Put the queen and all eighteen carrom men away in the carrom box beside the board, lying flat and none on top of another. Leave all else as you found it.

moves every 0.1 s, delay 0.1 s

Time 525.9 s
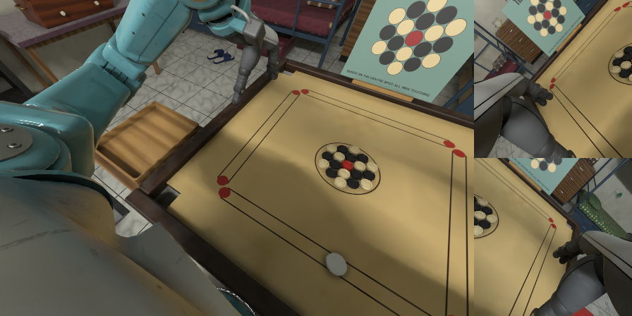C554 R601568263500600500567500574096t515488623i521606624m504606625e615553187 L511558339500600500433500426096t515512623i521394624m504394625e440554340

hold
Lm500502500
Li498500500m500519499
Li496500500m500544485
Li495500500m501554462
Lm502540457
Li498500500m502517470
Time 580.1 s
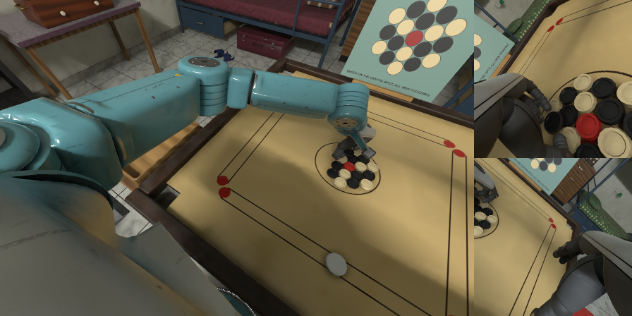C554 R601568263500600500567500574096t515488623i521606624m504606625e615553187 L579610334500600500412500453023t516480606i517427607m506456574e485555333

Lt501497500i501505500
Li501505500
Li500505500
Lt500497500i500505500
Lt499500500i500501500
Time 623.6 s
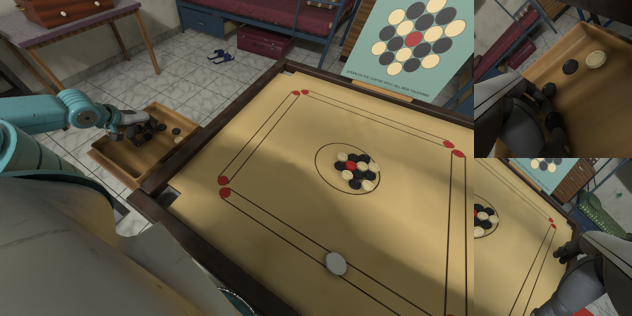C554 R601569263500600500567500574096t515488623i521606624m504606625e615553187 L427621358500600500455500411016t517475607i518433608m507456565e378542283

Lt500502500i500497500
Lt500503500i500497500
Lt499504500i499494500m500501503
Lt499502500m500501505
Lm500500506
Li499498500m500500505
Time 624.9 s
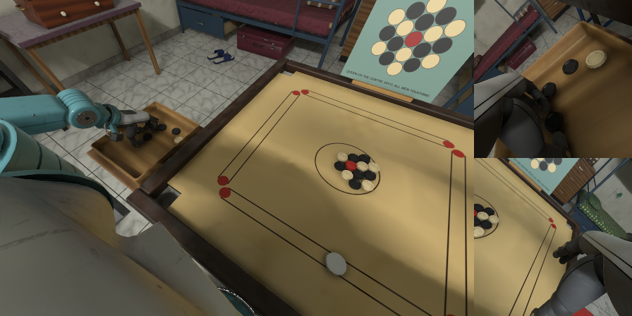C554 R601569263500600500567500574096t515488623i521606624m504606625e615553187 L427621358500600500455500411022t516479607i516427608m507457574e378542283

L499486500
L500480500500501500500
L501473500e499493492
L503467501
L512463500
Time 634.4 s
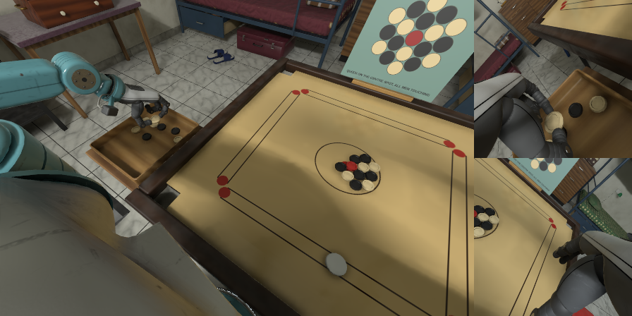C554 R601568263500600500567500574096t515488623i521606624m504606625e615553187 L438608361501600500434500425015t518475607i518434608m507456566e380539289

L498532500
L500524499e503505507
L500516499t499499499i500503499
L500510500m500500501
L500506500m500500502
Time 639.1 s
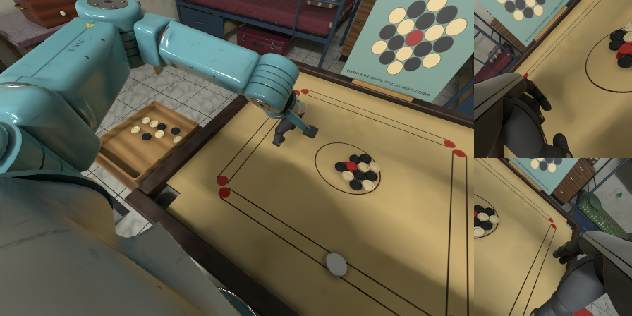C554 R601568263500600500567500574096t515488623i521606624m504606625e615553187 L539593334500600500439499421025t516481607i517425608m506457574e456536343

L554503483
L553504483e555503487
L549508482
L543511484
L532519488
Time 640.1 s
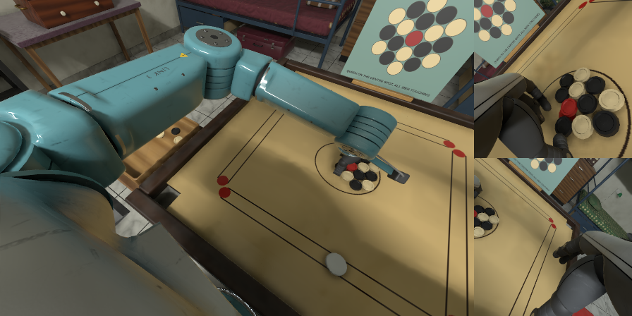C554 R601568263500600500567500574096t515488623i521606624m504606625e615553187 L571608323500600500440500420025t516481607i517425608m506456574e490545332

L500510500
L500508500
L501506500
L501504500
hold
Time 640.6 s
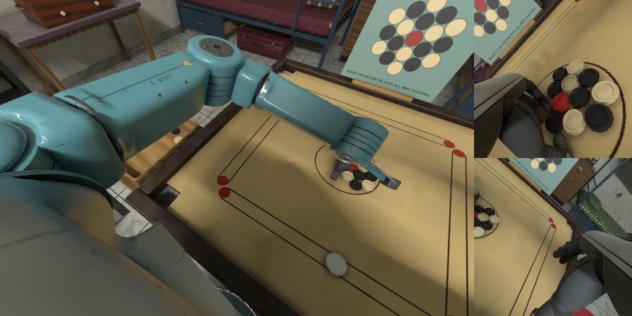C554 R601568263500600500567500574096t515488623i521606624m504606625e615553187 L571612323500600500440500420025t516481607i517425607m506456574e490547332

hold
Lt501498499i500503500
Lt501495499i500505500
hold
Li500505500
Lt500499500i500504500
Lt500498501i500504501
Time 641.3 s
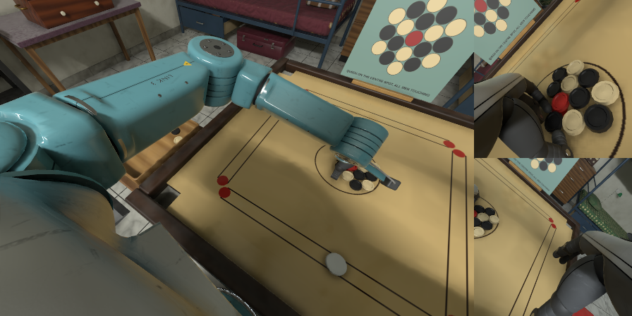C554 R601568263500600500567500574096t515488623i521606624m504606625e615553187 L571612323500600500440500420017t517476606i517431607m506457574e490547332

L500501500t500497501i500504501
Lt500501500i500500501
L500500500t500499499i500502499m500500499
L499497499t500498498m500500497
L499493499t501496499i501504499
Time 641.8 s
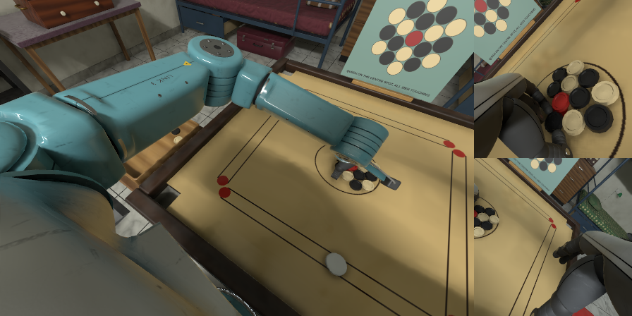C554 R601568263500600500567500574096t515488623i521606624m504606625e615553187 L571611323500600500440500420015t517475606i517433608m506456573e490547332

L500490500m500500497
L500488501m500500497
L500486501t500497499i500504498m500500497e499489502
L498482503m500500497
L494477506m500500497
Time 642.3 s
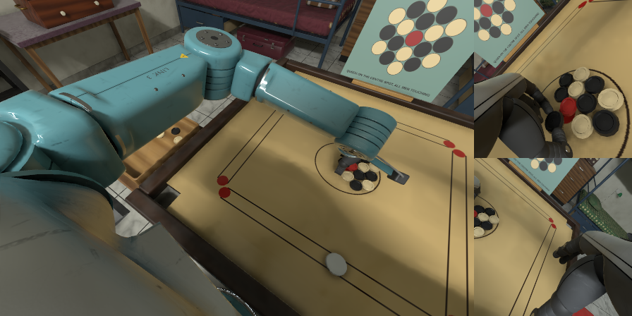C554 R601568263500600500567500574096t515488623i521606624m504606625e615553187 L571604323500600500440500420014t518474606i517433608m506456568e489543333

L485477512
L475479519m500499498
L466484525e462488516
L460489528
L455494529500499500500
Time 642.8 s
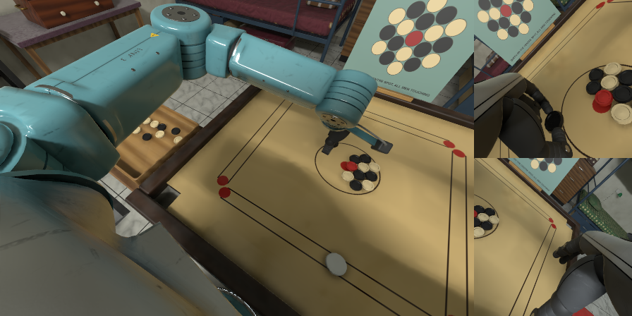C554 R601568263500600500567500574096t515488623i521606624m504606625e615553187 L557595334500600500440500420014t518474606i517433608m506455565e473537340

L453497528500498500500e450496511
L453498526500497501500
L452498524500497501500
L450498521499497500500
L449499519499497500500e447498494
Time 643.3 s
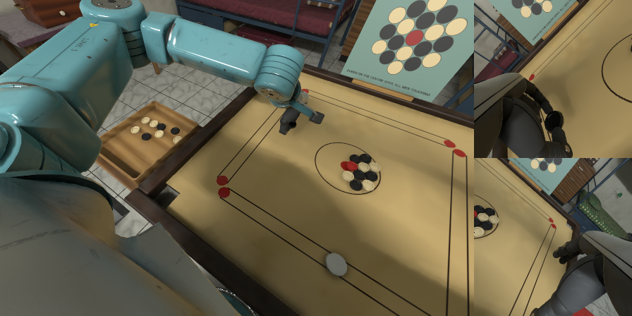C554 R601568263500600500567500574096t515488623i521606624m504606625e615553187 L531593347501600500443500418014t518474606i517433608m506455565e445536343

L449499517500496501500
L449499515500496501500
L447501513500496501500
L446500510500496500500
L446500507500496500500
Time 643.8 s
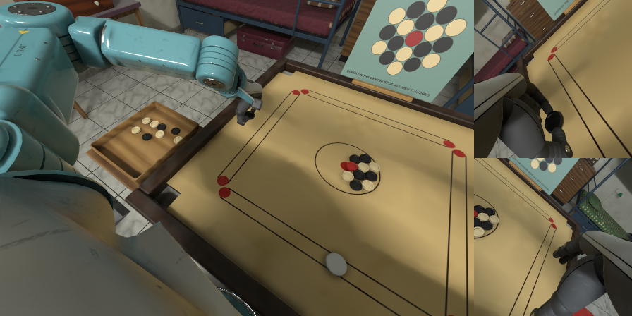C554 R601568263500600500567500574096t515488623i521606624m504606625e615553187 L504593354500600500449500414014t518474606i517433608m506455565e417536334

L446501506500496501500
L446501503500496501500
L446501500500496500500
L446501497500497500500e458503454
L446503495499497500500
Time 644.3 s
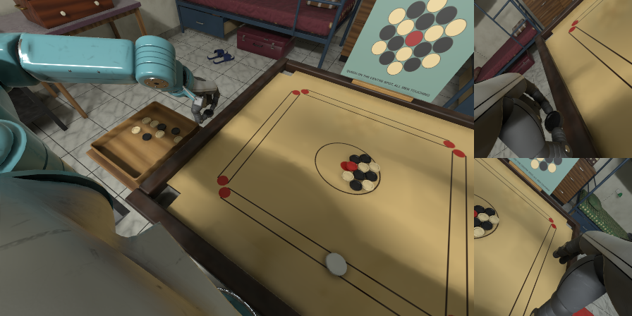C554 R601568263500600500567500574096t515488623i521606624m504606625e615553187 L475593355500600501455501411014t518474606i517433608m506455565e393537314

L447505493499497501500e466503447
Re499498498 L447507491
L451516490500499500500e478500449
L456526489500499500500
L468535491t499498499i501505498m500500499
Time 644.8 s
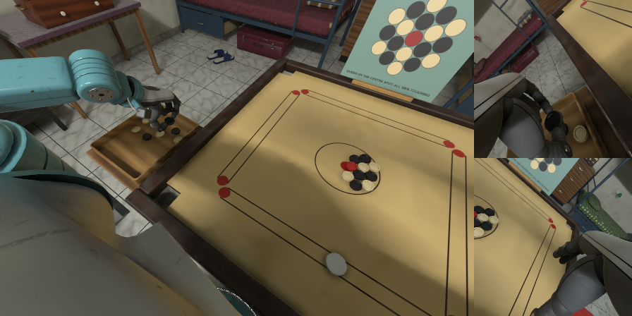C554 R601568263500600500567500574096t515488623i521606624m504606625e615553187 L449601351500600500458500409014t518474606i517433608m506455565e380537288

L483537496
L494535499e501510503
L498530500
L500523500
L501516500
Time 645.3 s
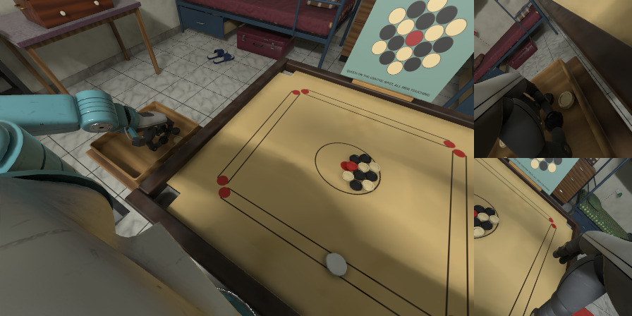C554 R601568263500600500567500574096t515488623i521606624m504606625e615553187 L444617349500600500458500409014t517474606i517433608m506455564e379540287

L500510500
L500506500
L500504500
hold
L500500501
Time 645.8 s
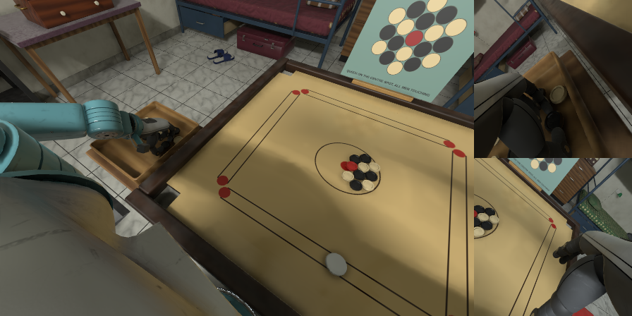C554 R601568263500600500567500574096t515488623i521606624m504606625e615553187 L444620349500600500458500409014t517474606i517433607m506455564e380542288

hold
hold
Lt499499500i501504499
Li500501500
Lt500501500i500499500
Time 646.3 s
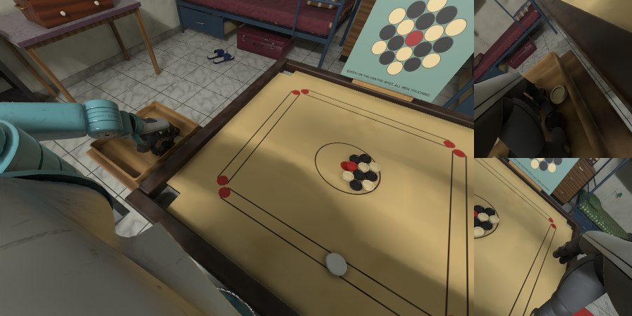C554 R601568263500600500567500574096t515488623i521606624m504606625e615553187 L444620349500600500458500409014t517474607i518433608m506455564e380542289

Lt500502500
Lt500502500i500498500
Lt500503500i500497500
Lt500504500i499496500
Lt500502500i499496500
hold
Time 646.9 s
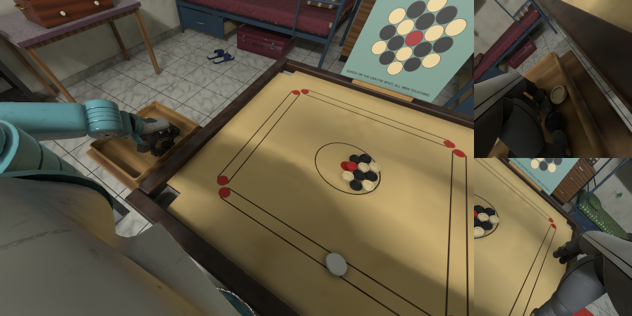C554 R601568263500600500567500574096t515488623i521606624m504606625e615553187 L444620349500600500458500409021t517478607i517429608m506455564e380542289

Li500498500
hold
hold
L500497500
L500493500
L500486500i500501500m500501504
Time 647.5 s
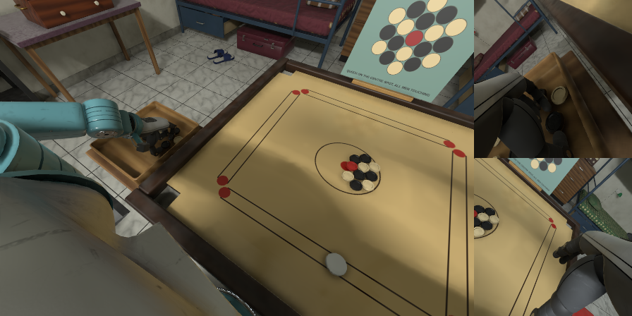C554 R601568263500600500567500574096t515488623i521606624m504606625e615553187 L444619349500600500458500409022t517478607i517427607m506455564e380541288

L500480500m500500506
L500472500m500500506e497492491
L502467500m500500505
L512463500500501500500m500501504
L524463501500504500500
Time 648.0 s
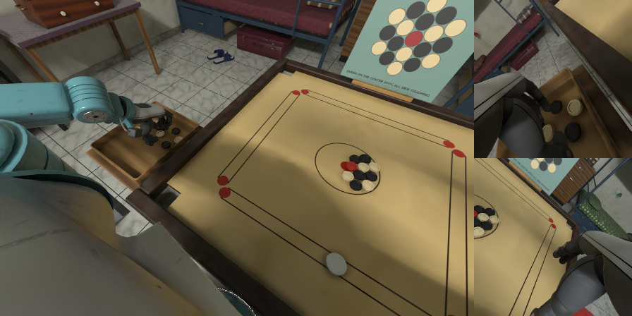C554 R601568263500600500567500574096t515488623i521606624m504606625e615553187 L446604350500600500458500409021t517478607i517428607m506456573e379537286

L537470503500510500500e508500527
L547480504500515500500
L552488503500518500500
L554494501500519500500t499503500i499497500
L554497500500519500500
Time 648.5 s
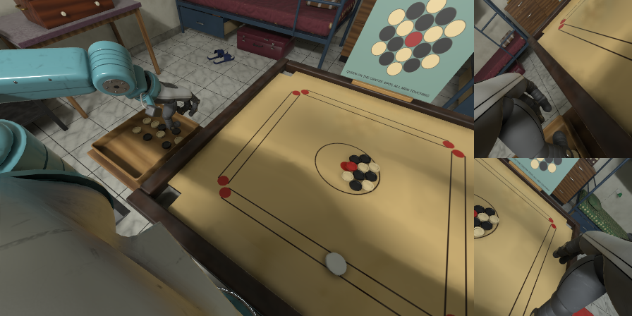C554 R601569263500600500567500574096t515488623i521606624m504606625e615553187 L470594351500600500436500423022t517479607i517427607m506457574e387537306

L554498499500520499500
L553498499500520499500
L553499499500519500500
L553499498500519500500
L554499497500519499500
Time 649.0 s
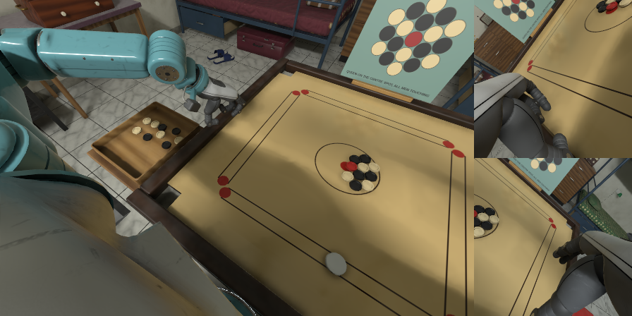C554 R601569263500600500567500574096t515488623i521606624m504606625e615553187 L498594350499600500413499451025t516481607i516425607m506457574e406537327

L553500495500519499500
L553500495500519499500
L553500494500520500500e548499522
L553500493500520500500
L552500493501519499500
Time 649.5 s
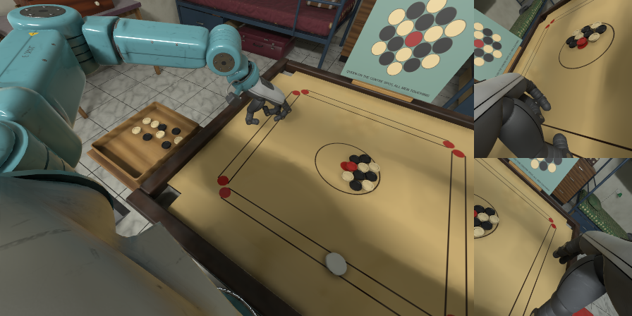C554 R601568263500600500567500574096t515488623i521606624m504606625e615553187 L526593347499600499401499485025t516481607i516425607m506457574e431537340

L551501493500519499500
L552501492500519500500
L553501491500519500500e556503502
L552500490501519499500
L551500489501519499500
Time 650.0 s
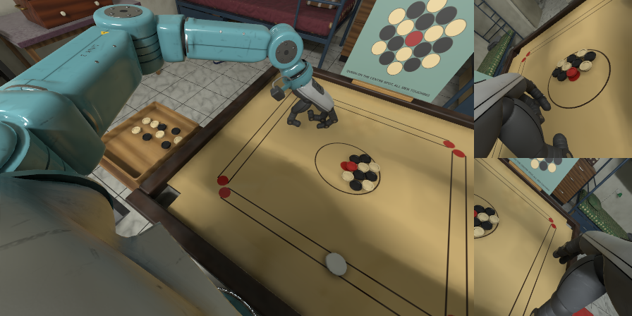C554 R601568263500600500567500574096t515488623i521606624m504606625e615553187 L554594343499600500402499520025t516481607i516425607m506457574e461539342

L551501488500519499500
L551503488500518499500
L551504487501513499500
L550506486501507500500
L545510487
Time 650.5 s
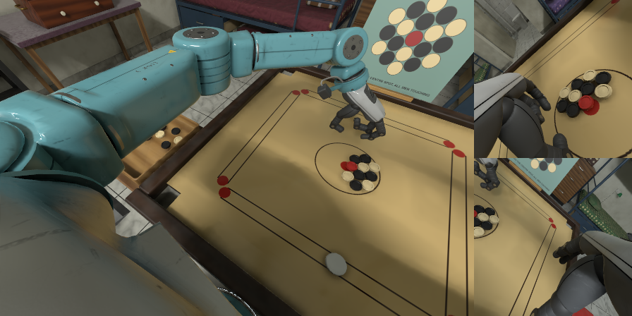C554 R601568263500600500567500574096t515488623i521606624m504606625e615553187 L581595336500600499411500546025t516481607i516425607m506457574e493544330

L538515490
L524520494
L513523498
L505521501
L502515501
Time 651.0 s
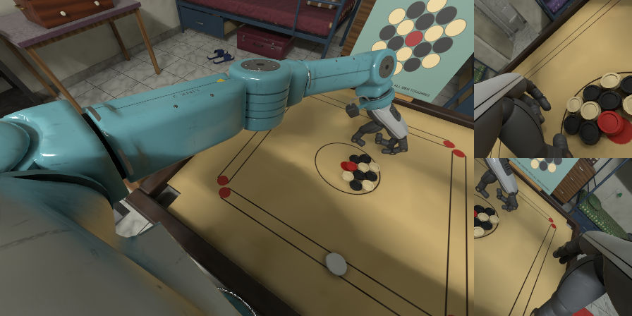C554 R601568263500600500567500574096t515488623i521606624m504606625e615553187 L592605332500600499411500546025t516481607i516425607m506457574e511548314

L500508502
hold
hold
L500500500
hold
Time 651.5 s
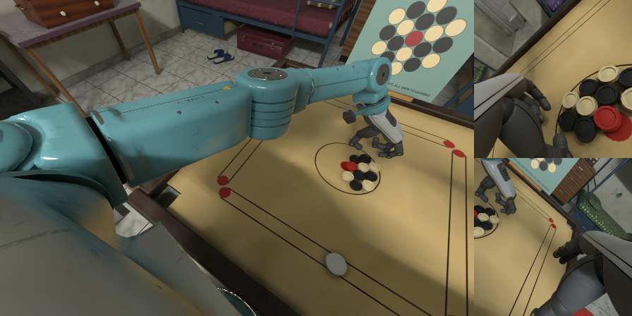C554 R601568263500600500567500574096t515488623i521606624m504606625e615553187 L593607333500600500411500545025t516481607i516425607m506457574e512548312

hold
L499506499
L499511497
L499511498
L500507499
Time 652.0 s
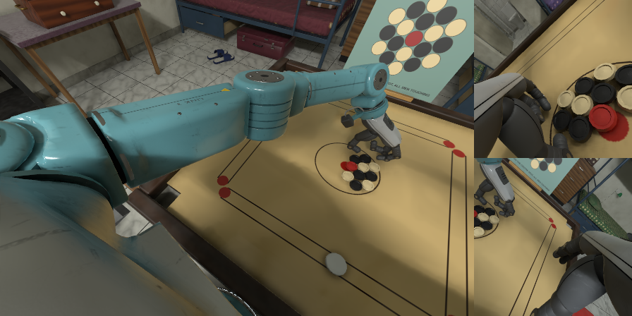C554 R601568263500600500567500574096t515488623i521606624m504606625e615553187 L592610332500600500411500545025t516481607i516425607m506457574e511550313

L500505499
L500503498
L499501498
L498500498
L499501498
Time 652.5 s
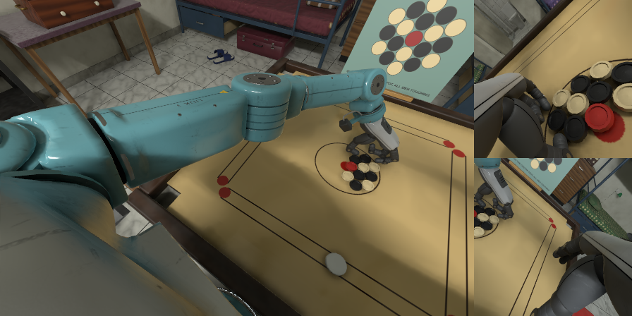C554 R601568263500600500567500574096t515488623i521606624m504606625e615553187 L592612331500600500411500545025t516481607i516425607m506457574e509552315

hold
L500501499
Lt500498500i500502501
Lt501495500i501505501
hold
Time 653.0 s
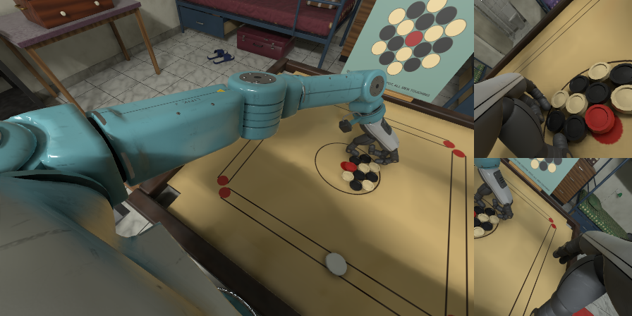C554 R601568263500600500567500574096t515488623i521606624m504606625e615553187 L592612330500600500411500545022t516479607i517427608m506457574e509552315

Li501505500
Li500505500
Lt500499500i500505500
Lt500498499i500505500
Lt500499500i500500501
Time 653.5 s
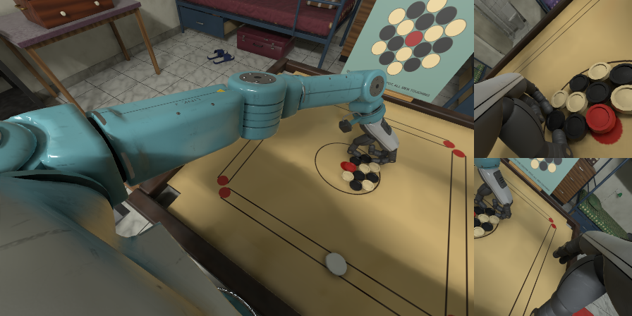C554 R601568263500600500567500574096t515488623i521606624m504606625e615553187 L592612330500600500411500545015t517476607i517434608m506457574e509552315

L500499500t500499499i500501499
L499496500t500498499i500502499m500500497
L500492500
L500490500t501497499i501504499m500500497e496493507
L500488500m500500497
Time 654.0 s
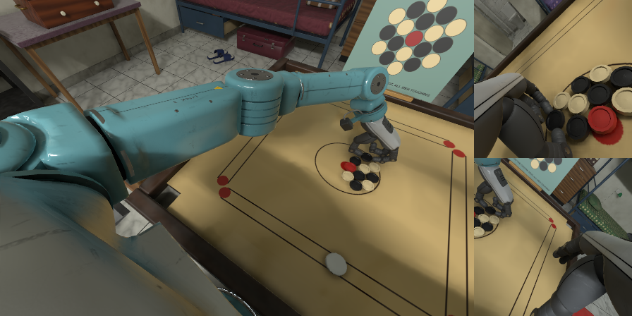C554 R601568263500600500567500574096t515488623i521606624m504606625e615553187 L592609330500600500411500545014t517474606i517434607m506457571e507550317

L499486500m500500497
L497481501m500500497
L491478504m500500497
L481477508
L469479512t499498499m500499498
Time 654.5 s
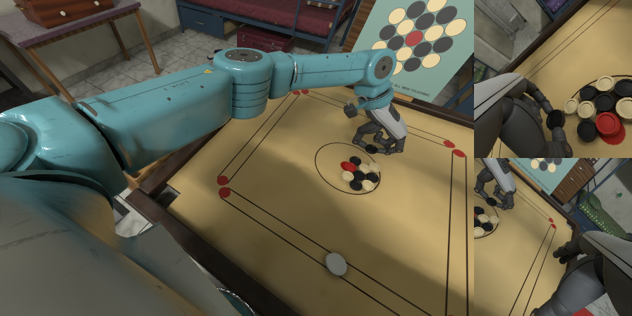C554 R601568263500600500567500574096t515488623i521606624m504606625e615553187 L587599332500600500411500545013t518474606i518434608m506457566e500545325

L459483515499499500500e453489533
L452489516499497500500
L447494516499494500500
L446496516500491500500
L445498515500488501500e439492515
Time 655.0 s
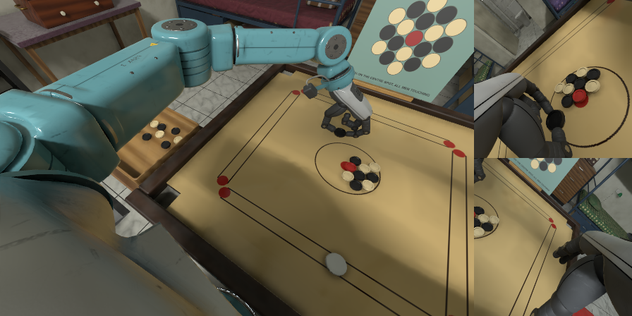C554 R601568263500600500567500574096t515488623i521606624m504606625e615553187 L563593340501600501407500538014t517474606i518434608m506456565e471542340

L445499513499485501500
L445499511499483500500
L445499510499482500500
L445500509499482500500
L445501507500481501500e443493489
